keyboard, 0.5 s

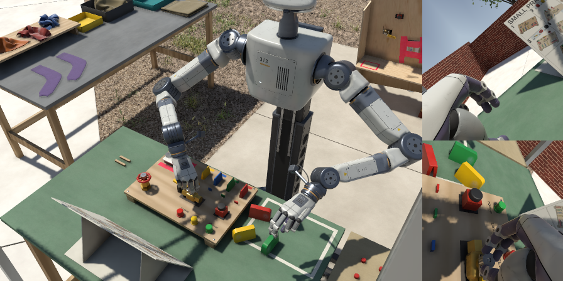R -105 1072 975, 0 100 0, 40 0 -92, 11, tips 16 34 123, 26 61 125, 6 60 125, -10 41 57, -22 41 52. L 186 1006 726, -37 87 -33, 65 50 58, 41, tips 15 -19 124, 24 -75 126, 7 -74 125, -10 -40 66, -22 -39 60. Base. Camera 2013, -2 65 76, 100 3 0

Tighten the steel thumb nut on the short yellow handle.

R> r7 z6 thumb 1 -32 12 index 5 20 7 middle 0 16 6 little 0 0 1
